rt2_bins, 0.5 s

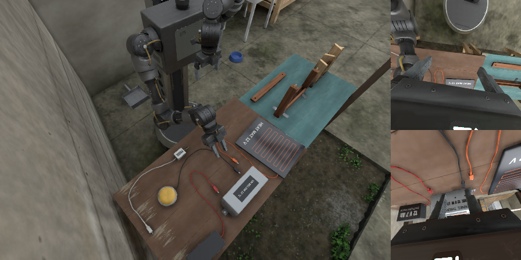R 615 -205 102, 61 3 -79, -6 100 -1, 43. L 312 -53 293, 0 0 -100, 0 100 0, 110. Base. Camera 853 -560 964, -40 33 -85, 62 79 1

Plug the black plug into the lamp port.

0 185 147 101 127 161 130 194 128 128 128 128 128 128 0 128 128 128
